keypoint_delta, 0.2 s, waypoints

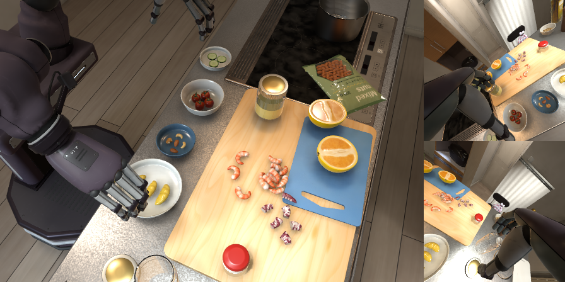R -172 567 287, 1 100 0, 91 -1 -41, 85, tips 15 -7 139, 21 92 140, 4 93 140, -12 94 136, -27 96 121. L -78 541 702, 0 100 0, -91 0 41, 114, tips 15 24 137, 21 -109 141, 4 -109 141, -13 -110 136, -28 -111 118. Camera 874, 0 82 57, 100 0 0

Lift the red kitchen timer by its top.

R591530500494499502502501498t500498500i500500500m500500500r500501500l500500500 L500500500
